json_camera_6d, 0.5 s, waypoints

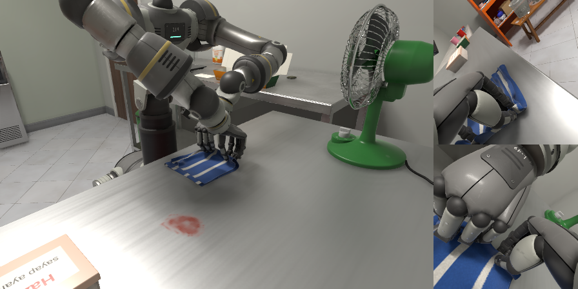R 35 30 782, 2 90 42, 72 -31 62, 1, tips 13 29 104, 17 42 105, 4 42 105, -11 38 102, -23 40 92. L -33 9 831, 0 91 41, 72 -29 63, 0, tips 12 -29 104, 17 -42 105, 3 -43 105, -11 -38 102, -23 -40 92. Camera 1227, -1 -91 -42
{"right": {"position": [0.035, 0.030, 0.782], "rotation": [-0.695, -0.291, 0.658, 0.719, -0.310, 0.622], "gripper": 0.001, "thumb": [0.013, 0.029, 0.104], "index": [0.017, 0.042, 0.105], "middle": [0.004, 0.042, 0.105], "ring": [-0.011, 0.038, 0.102], "little": [-0.023, 0.040, 0.092]}, "left": {"position": [-0.033, 0.009, 0.831], "rotation": [-0.695, -0.294, 0.656, 0.719, -0.286, 0.634], "gripper": 0.000, "thumb": [0.012, -0.029, 0.104], "index": [0.017, -0.042, 0.105], "middle": [0.003, -0.043, 0.105], "ring": [-0.011, -0.038, 0.102], "little": [-0.023, -0.040, 0.092]}}

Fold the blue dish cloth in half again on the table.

{"right": {"position": [0.035, 0.030, 0.782], "rotation": [-0.695, -0.292, 0.657, 0.719, -0.310, 0.622], "gripper": 0.032, "thumb": [0.012, 0.016, 0.105], "index": [0.017, 0.063, 0.105], "middle": [0.004, 0.060, 0.105], "ring": [-0.010, 0.063, 0.103], "little": [-0.023, 0.066, 0.092]}, "left": {"position": [-0.033, 0.008, 0.830], "rotation": [-0.695, -0.294, 0.656, 0.719, -0.286, 0.634], "gripper": 0.033, "thumb": [0.012, -0.016, 0.105], "index": [0.017, -0.064, 0.105], "middle": [0.003, -0.060, 0.105], "ring": [-0.011, -0.061, 0.103], "little": [-0.024, -0.062, 0.092]}}
